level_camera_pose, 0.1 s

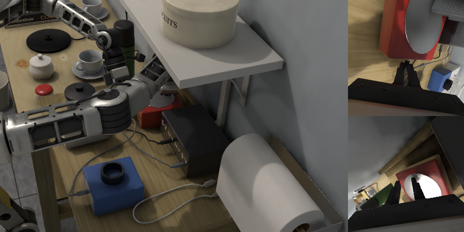R 35 864 1166, 0 85 53, 0 53 -85, 29. L -87 912 1122, 30 81 -50, 23 -57 -79, 10. Camera 954, 4 64 77, 100 -6 0
R509716542500585553500553415029 L478728530530581450523443421010

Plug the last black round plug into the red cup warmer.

R509718542500585552500552415030 L480728531530581450523443421000
